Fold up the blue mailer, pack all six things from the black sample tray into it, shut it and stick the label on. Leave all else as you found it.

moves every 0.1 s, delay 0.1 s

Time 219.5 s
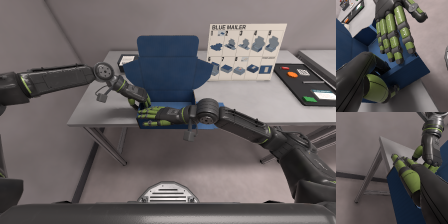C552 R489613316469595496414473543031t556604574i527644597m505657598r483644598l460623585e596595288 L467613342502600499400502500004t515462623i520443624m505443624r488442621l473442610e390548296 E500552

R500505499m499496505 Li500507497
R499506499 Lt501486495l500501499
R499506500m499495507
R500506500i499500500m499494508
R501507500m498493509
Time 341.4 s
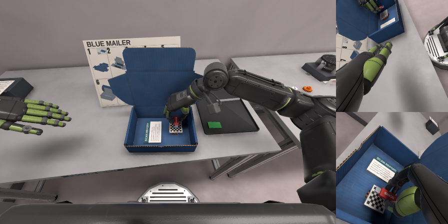C552 R507607323501600499400501499016t515531624i524562625m506562625r490543556l478541551e600569299 L395581295487599495407486467029t555396574i527357597m504347602r483355598l460378585e366561227 E500552

R500511499
hold
hold
hold
hold
R502500499
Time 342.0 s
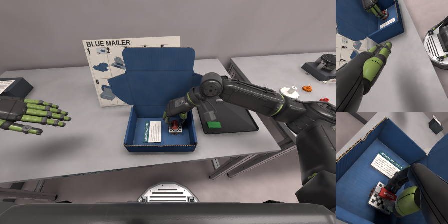C552 R506611323500600500400500499016t515531624i524562625m506562625r490543556l478541551e600571299 L395581295487599495407486467029t555396574i527357597m504347602r483355598l460378585e366561227 E500552

R502502499
R502502499
R502502499
R502502499
R501502499
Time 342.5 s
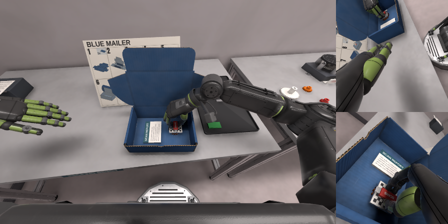C552 R507613322500600500400500499016t515531624i524562625m506562625r490543556l478541551e600571298 L395581295487599495407486467029t555396574i527357597m504347602r483355598l460378585e366561227 E500552

R501502499
R501499499
hold
Rt500510497i498494498
hold
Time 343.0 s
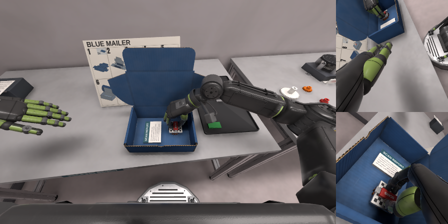C552 R507613322500600500400500499016t515531624i524562625m506562625r490543556l478541551e600572298 L395581295487599495407486467029t555396574i527357597m504347602r483355598l460378585e366561227 E500552

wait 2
Rt501506498i500496499m500497499
Rt500501500i500499500m500499500
Rt500498500i500502500m500502500
Rt500497500i500504500m500504500
Rt500493500i500508500m500508500r500499501l500499501
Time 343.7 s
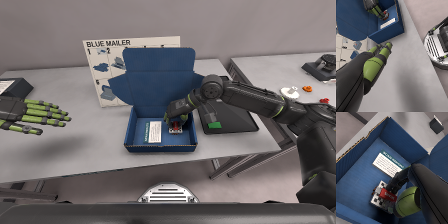C552 R507613322500600500400500499018t514530624i523562625m506563625r490543556l478541551e600572298 L395581295487599495407486467029t555396574i527357597m504347602r483355598l460378585e366561227 E500552

Rt501494500i500507500r500500503l501497503
Rr500498506l500498505
Rr500499503
Rr500497504l500500502
Rr500498504l500501503
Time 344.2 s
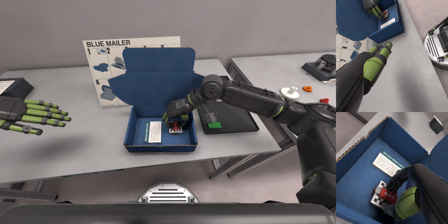C552 R507613322500600500400500499032t515523624i523570625m506571625r490541561l478539555e600572298 L395581295487599495407486467029t555396574i527357597m504347602r483355598l460378585e366561227 E500552

R501496500
R501487501l500501503
R501477500r500501502l501499502
R500467499500502500500
R505462497500505500500
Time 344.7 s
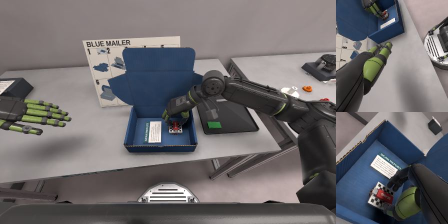C552 R507608323500600500400500499033t515523624i523570625m506571625r490540565l478540559e600569299 L395581295487599495407486467029t555396574i527357597m504347602r483355598l460378585e366561227 E500552

R515464493500508500500
R527471492500511500500
R538482496500514500500
R544493500499516500500
R545499502499516500500
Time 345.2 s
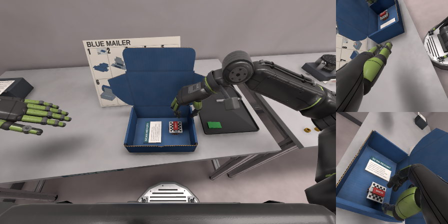C552 R517591320500600501401500516033t515523624i523570625m506571625r490540566l479539560e610561293 L395581295487599495407486467029t555396574i527357597m504347602r483355598l460378585e366561227 E500552

R545501503500516500500e530491461
R544502503500516500500
R544502504500517500500
R541502506500517500500
R539504508500517499500
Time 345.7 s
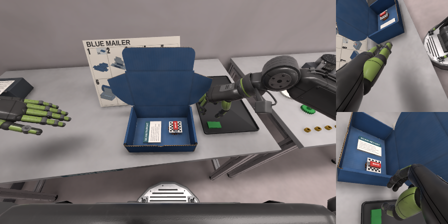C552 R541592322500600500411499546033t515523624i523570625m506571625r490540566l479539560e625557271 L395581295487599495407486467029t555396574i527357597m504347602r483355598l460378585e366561227 E500552

R537505509500516499500
R535506510500516500500
R532506513500517500500
R529506517500517500500
R526506522500517500500
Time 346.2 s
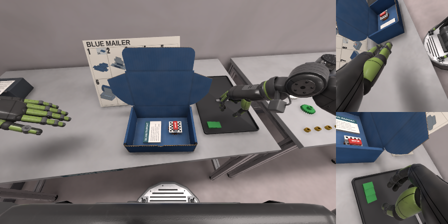C552 R561595328500600500430500572033t515523624i523570625m506571625r490540566l479539560e630555257 L395581295487599495407486467029t555396574i527357597m504347602r483355598l460378585e365561227 E500552

R522506527500516500500
R519508532500516499500
R516510535500517499500
R514511536500517500500
R513512538501516500500e491506523
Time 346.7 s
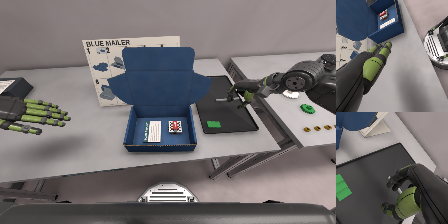C552 R572599343500600500456500590033t515523624i523570625m506571625r490540566l479539560e629557261 L395581295487599495407486467029t555396574i527357597m504347602r483355598l460378585e365561227 E500552

R511514539501515499500
R509515538501514499500
R508516533501514500500
R507516525501512500500
R504518512
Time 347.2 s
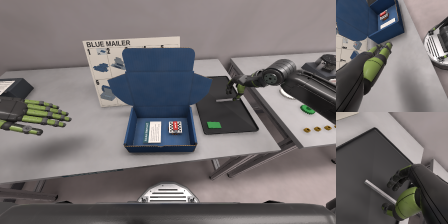C552 R578608363500600500483500599033t515523624i523570625m506571625r490540566l479539560e623562274 L395581295487599495407486467029t555396574i527357597m504347602r483355598l460378585e366561227 E500552

R502516503
R501509499
hold
hold
hold
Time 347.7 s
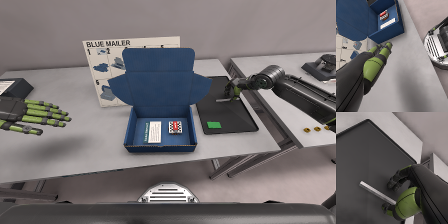C552 R580614366500600500488500599033t515523624i523570625m506571625r490540566l479539560e621565276 L395581295487599495407486467029t555396574i527357597m504347602r483355598l460378585e366561227 E500552

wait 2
R500501500
R500503500
R500504499
R500504499
R500503499
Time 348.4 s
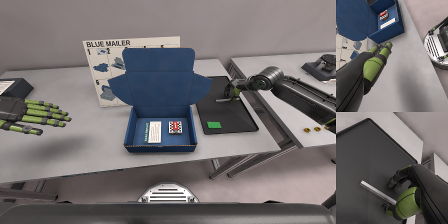C552 R579616366500600500488500599033t515523624i523570625m506571625r490540566l479539560e621565276 L395581295487599495407486467029t555396574i527357597m504347602r483355598l460378585e366561227 E500552

R500503500
R500504499
R500504499
R500503499
R500499499
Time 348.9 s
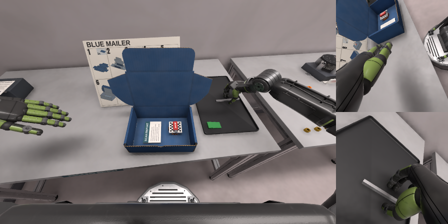C552 R579618366500600500488500599033t515523624i523570625m506571625r490540566l479539560e621566276 L395581295487599495407486467029t555396574i527357597m504347602r483355598l460378585e366561227 E500552

Rt500501500
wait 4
Rt500502500i501498500m500498500
Rt500504500i501495500m500495500
Rt500504500
Rt500504500i500495500m501495500
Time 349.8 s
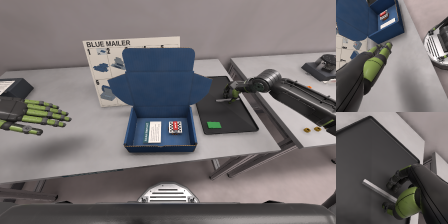C552 R579618366500600500488500599026t515526624i524567625m506568625r490540566l479539560e621566276 L395581295487599495407486467029t555396574i527357597m504347602r483355598l460378585e366561227 E500552

Rt500504500i500495500m501495500
Rt500504500i500495500m500495500
Rt500504500i500495500m500495500
Rt500504500i500495500m500495500
Rt500504500i500495500m500495500
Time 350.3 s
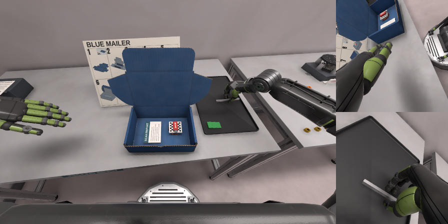C552 R579618366500600500488500599013t515532624i524560626m506560625r490540566l479539560e621566276 L395581295487599495407486467029t555396574i527357597m504347602r483355598l460378585e366561227 E500552

Rt500504500i500494500m500495500
Rt500504500i499494500m500494500
R500500500t500502499i499498499m500499499
Rt500508497i499497498m499497498r500500498l500501499
Ri499498498r500500497l500500498
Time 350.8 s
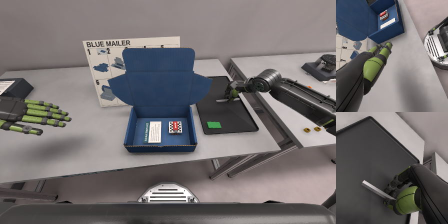C552 R579618366500600500488500599007t515533625i524555626m507555626r490540566l479539560e621566276 L395581295487599495407486467029t555396574i527357597m504347602r483355598l460378585e366561227 E500552

Rt501510498i499496499m500496499l500500497
Rr500500497l500500497
Rt501508498
Rr499501498l500501499
hold
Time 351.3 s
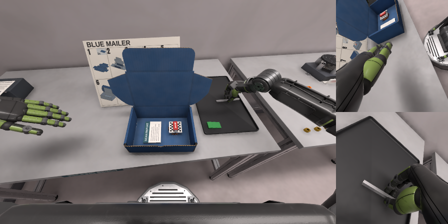C552 R579618366500600500488500599005t515535625i524555626m507555626r490540562l479539556e621566276 L395581295487599495407486467029t555396574i527357597m504347602r483355598l460378585e366561227 E500552

hold
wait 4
R501496500
R501492500
R501490500
R500489500i500497499m499498499
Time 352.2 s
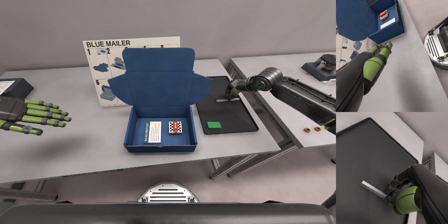C552 R579616366500600500488500599000t516541623i523552625m506552625r490541561l478540556e621566276 L395581295487599495407486467029t555396574i527357597m504347602r483355598l460378585e366561227 E500552

R500489499t500503499m500498499r500500499l501500499
R500500499t499499502i501498501m500498501r500499505l501499504
R501504500m500499501
Rt500501501
Ri499498499m500498499l500500501
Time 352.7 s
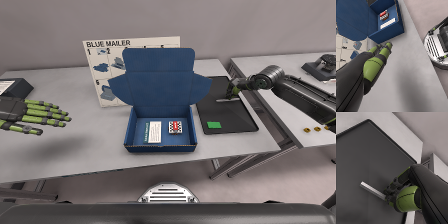C552 R579614366500600500488500599000t515540624i524551626m506551625r490540566l479539559e621565276 L395581295487599495407486467029t555396574i527357597m504347602r483355598l460378585e366561227 E500552

Rt501508497i498496498m500496498r500500499l500500499
Rt501512495i498494497r500500498l500500498
Rt501509497i500499500m499496498
Rt500492502i501515503m498490488r500500498
Rt499472504i498536503m498486470r501500500
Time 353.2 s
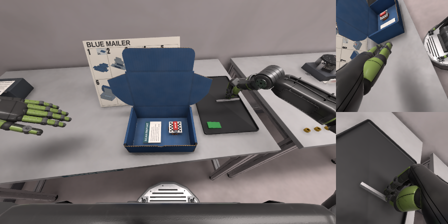C552 R579614366500600500488500599000t515543623i524551626m506550625r490540564l478539558e621565276 L395581295487599495407486467029t555396574i527357597m504347602r483355598l460378585e366561227 E500552

Rt497456501i495546499m499491457r500500501l501500501
Rt499457498i493538497m501502464r500500502l500500502
Rt501471496i495526495l500500502
Rt501485497i495514496m501504493
Rm501502497
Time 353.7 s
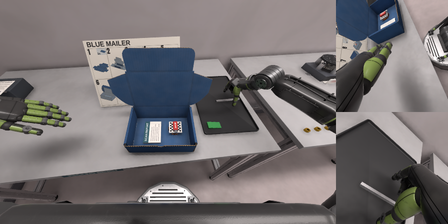C552 R579614366500600500488500599064t515492624i517601626m506542576r490540566l478539559e621565276 L395581295487599495407486467029t555396574i527357597m504347602r483355598l460378585e366561227 E500552

Rt500497499
hold
Rt500504501i500498501
Rt500515501i500488501
Rt500516499
R500500499t500513496i500488497
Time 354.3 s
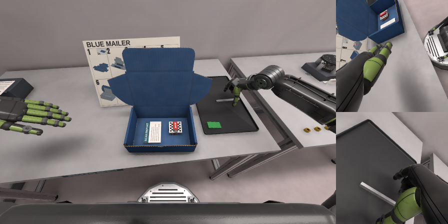C552 R579614366500600500488500599053t515501624i515594625m506543574r490540566l478539560e621565276 L395581295487599495407486467029t555396574i527357597m504347602r483355598l460378585e366561227 E500552

R501500499t500509491i500488488
R502500500t501511484i501486483
R502500500t501510486i501489486
Rt501511491i501490493
Rt501510497i501490499
